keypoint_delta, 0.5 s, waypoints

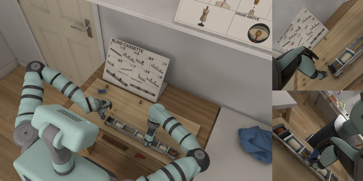R 82 1044 496, 10 98 18, -49 20 -84, 40, tips 12 13 104, 18 65 105, 4 66 105. L -160 1002 649, 1 100 -1, -51 0 -86, 29, tips 12 -10 104, 12 -68 105, 5 -36 62. Base. Camera 1128, 0 78 62, 100 0 0

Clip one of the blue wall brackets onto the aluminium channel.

R502522504490503489504497513t502524494i499484497m500490498 L500500500497500496502500504t500500500i500500500m500500500 B500500500
